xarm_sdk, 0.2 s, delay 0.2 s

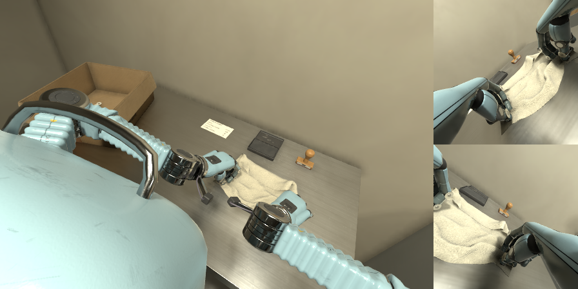R 515 -137 916, 3 -1 -100, 96 -29 3, 0, tips 16 83 125, 25 97 127, 7 98 127, -11 93 123, -28 95 106. L 533 60 915, 4 -1 -100, -96 27 -4, 3, tips 16 -81 124, 24 -99 126, 6 -101 126, -11 -99 122, -28 -101 106. Camera 135 -91 1462, 66 33 -68, 51 -85 9
right.set_servo_cartesian([514.8, -137.3, 915.7, 178.3, -0.2, 73.1])
right.set_gripper_position(0)
right.move_thumb(16.2, 83.2, 125.0)
right.move_index(24.8, 97.1, 126.6)
right.move_middle(6.8, 97.7, 127.2)
right.move_ring(-11.2, 92.6, 122.6)
right.move_little(-27.9, 95.0, 106.4)
left.set_servo_cartesian([532.8, 59.7, 914.9, -177.6, -0.1, -105.8])
left.set_gripper_position(22)
left.move_thumb(16.5, -80.8, 124.1)
left.move_index(24.1, -98.8, 126.2)
left.move_middle(6.1, -101.4, 126.4)
left.move_ring(-11.4, -98.6, 122.4)
left.move_little(-28.1, -101.2, 106.5)

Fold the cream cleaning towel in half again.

right.set_servo_cartesian([514.8, -138.0, 911.4, 178.5, 0.0, 73.0])
right.move_thumb(17.1, 87.3, 123.5)
right.move_index(24.1, 93.4, 125.8)
right.move_middle(5.8, 95.2, 126.4)
right.move_ring(-11.3, 93.1, 122.7)
right.move_little(-27.8, 95.5, 106.4)
left.set_servo_cartesian([535.9, 59.1, 910.4, -177.6, -0.1, -105.8])
left.set_gripper_position(0)
left.move_thumb(16.5, -82.8, 124.1)
left.move_index(24.0, -97.5, 126.3)
left.move_middle(6.1, -98.7, 126.3)
left.move_ring(-11.3, -95.9, 122.4)
left.move_little(-27.4, -98.5, 106.5)
